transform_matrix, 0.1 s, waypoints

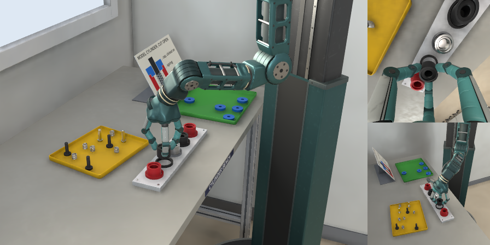R 337 -109 887, 0 0 -100, -49 87 0, 34, tips 0 -26 152, 22 12 152, -22 13 152. Base. Camera 1043 892 1576, -55 -71 -45, -79 61 1
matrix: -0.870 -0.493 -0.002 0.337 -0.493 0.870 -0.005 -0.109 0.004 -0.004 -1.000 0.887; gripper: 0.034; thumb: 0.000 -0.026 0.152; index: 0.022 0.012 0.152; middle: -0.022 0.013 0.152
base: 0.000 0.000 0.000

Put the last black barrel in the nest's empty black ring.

matrix: -0.871 -0.492 0.001 0.336 -0.492 0.871 -0.004 -0.110 0.001 -0.003 -1.000 0.888; gripper: 0.019; thumb: 0.000 -0.017 0.148; index: 0.012 0.005 0.148; middle: -0.012 0.007 0.148
